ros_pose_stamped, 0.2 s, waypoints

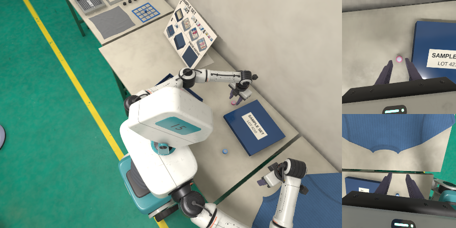R 420 -328 189, 1 0 -100, -100 3 -1, 50. L 643 124 52, 9 2 -100, 14 -99 0, 46. Base. Camera -50 -234 1214, 23 37 -90, 86 -51 1
right_pose: {position: {x: 0.4201, y: -0.3279, z: 0.1890}, orientation: {x: -0.695, y: 0.719, z: -0.003, w: 0.001}}
right_gripper: {position: 0.0497}
left_pose: {position: {x: 0.6427, y: 0.1243, z: 0.0520}, orientation: {x: -0.996, y: -0.071, z: -0.046, w: 0.005}}
left_gripper: {position: 0.0461}
base: {forward: 0.0000, left: 0.0000, turn_left: 0.000}

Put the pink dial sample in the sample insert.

right_pose: {position: {x: 0.4201, y: -0.3279, z: 0.1890}, orientation: {x: -0.691, y: 0.723, z: -0.002, w: 0.001}}
left_pose: {position: {x: 0.6440, y: 0.1238, z: 0.0410}, orientation: {x: -0.996, y: -0.071, z: -0.047, w: 0.005}}
left_gripper: {position: 0.0421}
base: {forward: -0.0001, left: 0.0000, turn_left: 0.000}
